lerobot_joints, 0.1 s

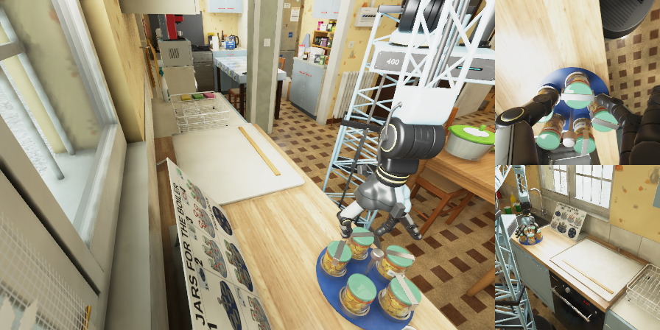R joints 8 58 6 113 -28 11 -96, 627 -28 112, 0 0 -100, -49 87 0, 71, tips 0 -48 176, 30 125 157, 0 46 178, -30 123 159. Torso joints 874. Camera 1113 -154 589, -75 -34 -57, -43 90 2
{"j1.pos": 8.3, "j2.pos": 57.8, "j3.pos": 6.2, "j4.pos": 112.6, "j5.pos": -28.2, "j6.pos": 10.8, "j7.pos": -96.3, "grip.pos": 47, "thumb_x.pos": 0.0, "thumb_y.pos": -48.2, "thumb_z.pos": 176.1, "index_x.pos": 30.3, "index_y.pos": 125.1, "index_z.pos": 156.6, "middle_x.pos": 0.0, "middle_y.pos": 46.2, "middle_z.pos": 177.6, "ring_x.pos": -30.3, "ring_y.pos": 122.5, "ring_z.pos": 159.0, "t1.pos": 873.9}

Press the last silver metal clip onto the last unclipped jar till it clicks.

{"j1.pos": 11.5, "j2.pos": 55.2, "j3.pos": 7.6, "j4.pos": 113.9, "j5.pos": -28.9, "j6.pos": 12.6, "j7.pos": -97.8, "grip.pos": 46, "thumb_x.pos": 0.0, "thumb_y.pos": -46.2, "thumb_z.pos": 176.1, "index_x.pos": 30.3, "index_y.pos": 124.0, "index_z.pos": 156.7, "middle_x.pos": 0.0, "middle_y.pos": 45.2, "middle_z.pos": 178.6, "ring_x.pos": -30.3, "ring_y.pos": 124.7, "ring_z.pos": 157.5, "t1.pos": 873.9}
